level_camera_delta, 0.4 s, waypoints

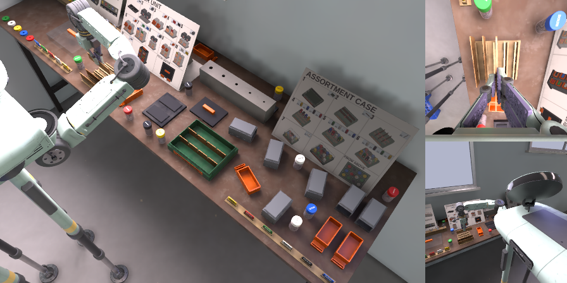R -488 1023 1098, 0 100 0, 68 0 73, 2. Base. Camera 1143, 0 83 56, 100 0 0

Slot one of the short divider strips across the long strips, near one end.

R613484407500539500499
